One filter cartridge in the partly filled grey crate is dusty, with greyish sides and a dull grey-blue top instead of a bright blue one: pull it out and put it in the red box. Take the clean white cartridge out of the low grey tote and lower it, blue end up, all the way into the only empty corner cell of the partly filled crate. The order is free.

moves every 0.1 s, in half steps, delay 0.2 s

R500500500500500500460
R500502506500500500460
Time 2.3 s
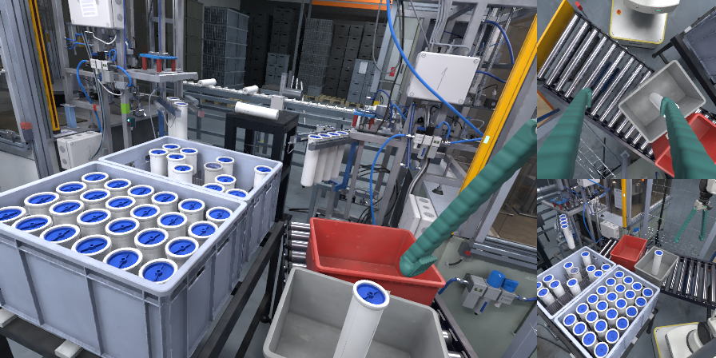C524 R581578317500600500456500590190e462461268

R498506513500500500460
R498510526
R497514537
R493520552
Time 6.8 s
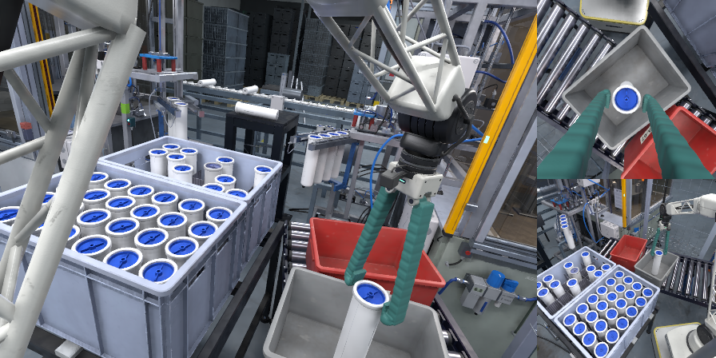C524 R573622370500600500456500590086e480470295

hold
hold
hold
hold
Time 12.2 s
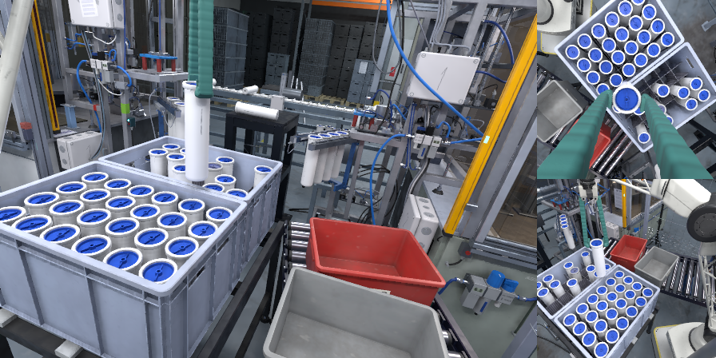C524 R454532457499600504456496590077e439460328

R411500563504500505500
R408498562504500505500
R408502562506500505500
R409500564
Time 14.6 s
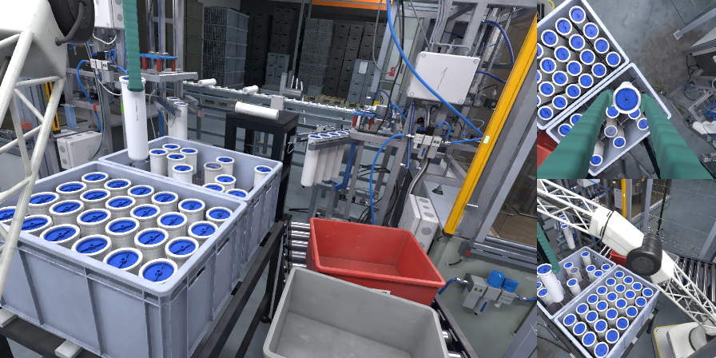C524 R392541499496600509457490590077e412492374

R472552511494500500500
R473550508496500499500
R474554510495500497500
R473550508495500497500
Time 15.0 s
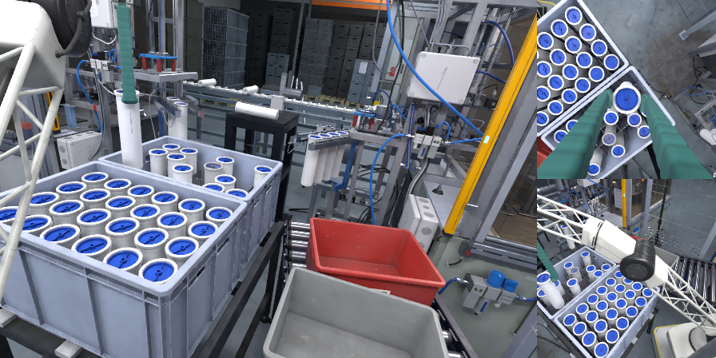C524 R386552501497600505457495590077e408497379

R475544508495498497500
R480532504
R486522502498500501500
R492510500
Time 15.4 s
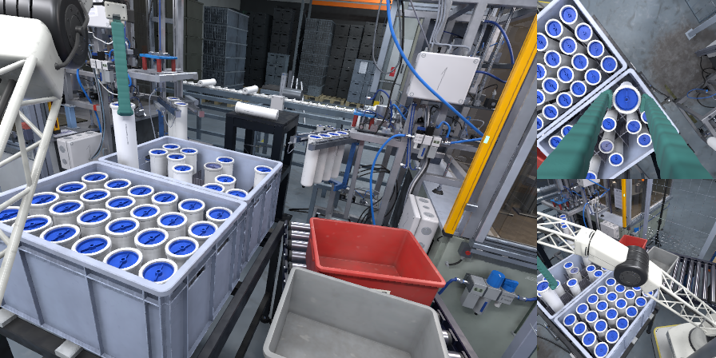C524 R381563503500600501456499590077e403503384

R496504499
R499498498
hold
hold
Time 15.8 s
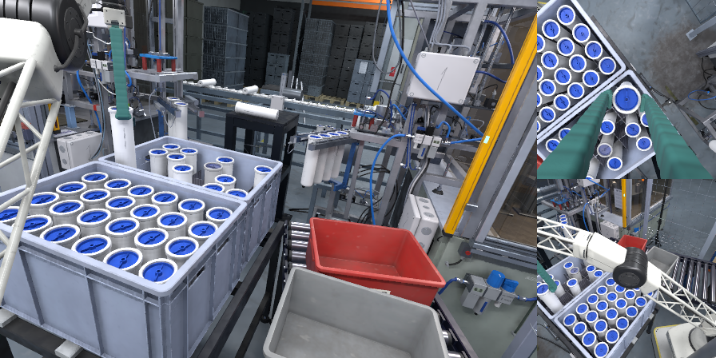C524 R379566504500600500456500590077e402504384

hold
hold
R501496497
hold
hold
R499496498
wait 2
R502500499
R502504499498500501500
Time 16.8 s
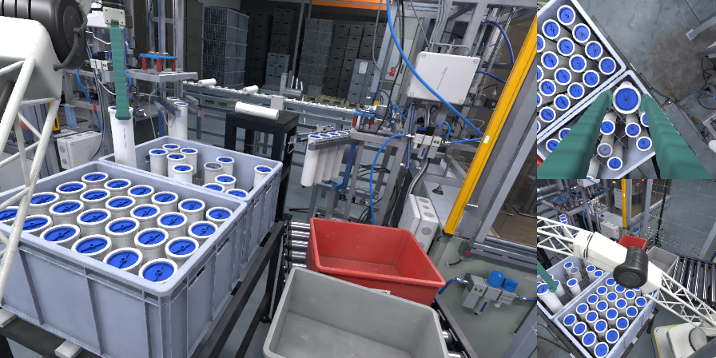C524 R379566503500600500456500590077e402504384

R502510499
R503516501499500503500
R504520501499500504500
R506526500499500504500
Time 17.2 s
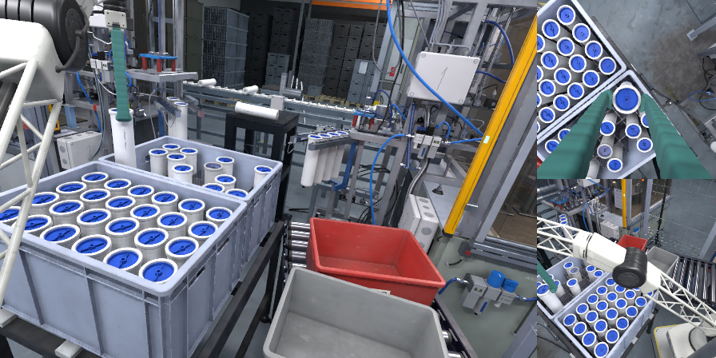C524 R379568504499600499456501590077e402504385

R504528499499500503500
R502528499499500503500
R503530501
R504532501
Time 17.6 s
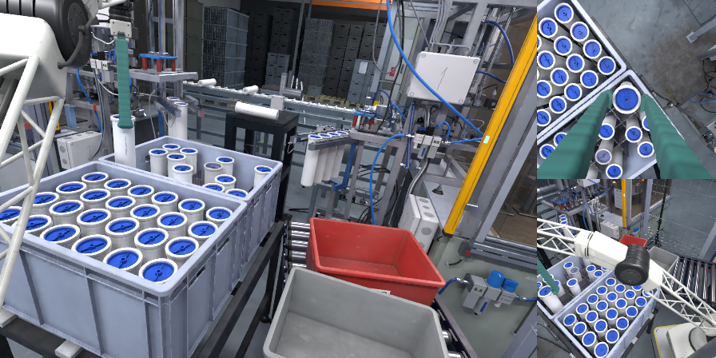C524 R380574504496600498456500590077e405502383

R502530499501500502500
R502530499499500503500
R503530501
R503534501
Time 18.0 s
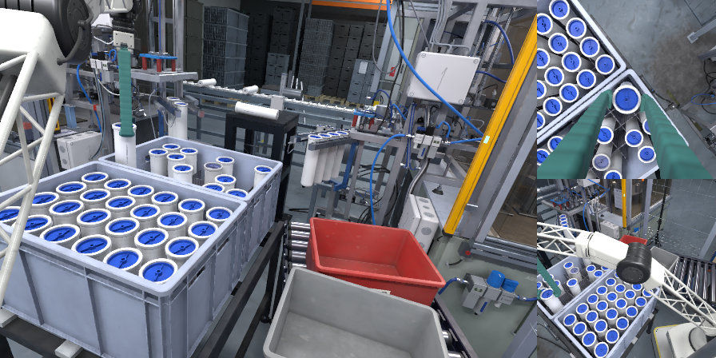C524 R380582504495600498456500590077e406501382

R502532499
R504530499501500502500
R504530501499500503500
R503528501499500503500
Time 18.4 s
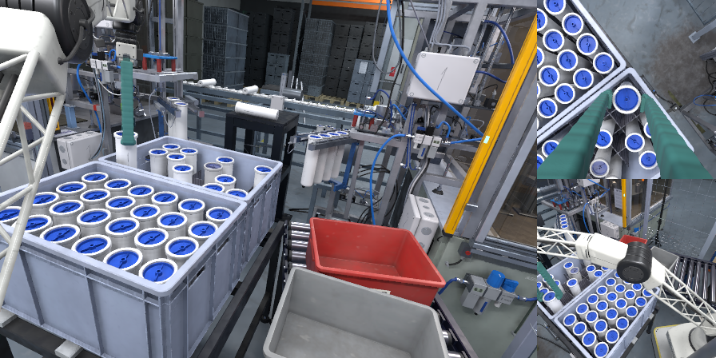C524 R381590505495600497456500590077e407500382

R502530499
R502530499501500502500
R502528499
R504522499
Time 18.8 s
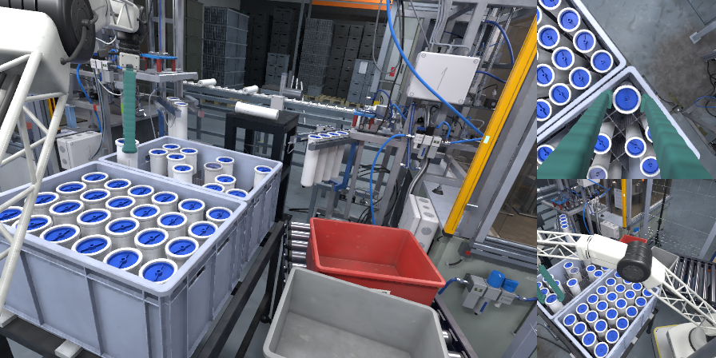C524 R381597505493600496456500590077e408500382

R502512499498500501500
R501508497
hold
hold
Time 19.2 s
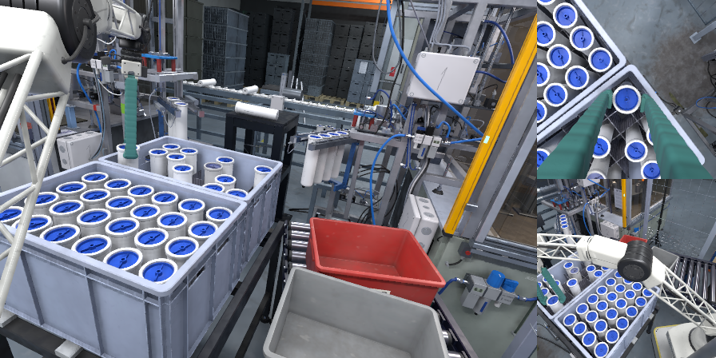C524 R382602505492600496456500590077e408500382

hold
hold
R500498500
R500502500
R502506499
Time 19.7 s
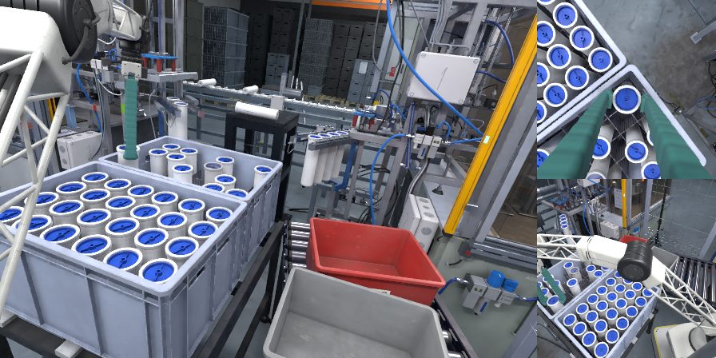C524 R382603505492600496456501590077e408500382

R502508499501500502500
R502506499
R502506499499500503500
R499508498
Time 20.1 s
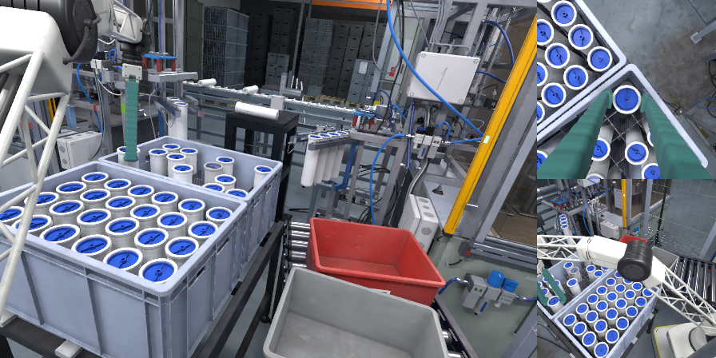C524 R382605505492600496456500590077e409500382

R500510500
R500508500
R500510500
R501508497
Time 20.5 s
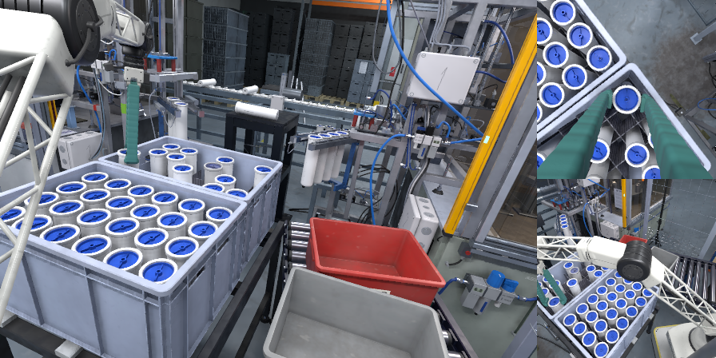C524 R382607505491599495456500590077e409501383

R501506497
R502506499
R500508500
R499508498
